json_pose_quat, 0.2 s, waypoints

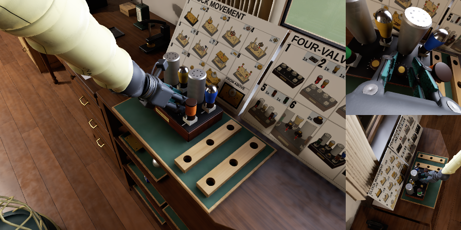R 851 -160 98, 69 6 -72, 9 -100 0, 38. Camera 553 -599 596, 37 58 -73, 84 -54 -1
{"arm": {"position": [0.851, -0.160, 0.098], "rotation": [0.015, -0.926, -0.041, -0.375], "gripper": 0.038}}

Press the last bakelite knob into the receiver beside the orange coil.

{"arm": {"position": [0.851, -0.160, 0.102], "rotation": [0.015, -0.926, -0.042, -0.375]}}
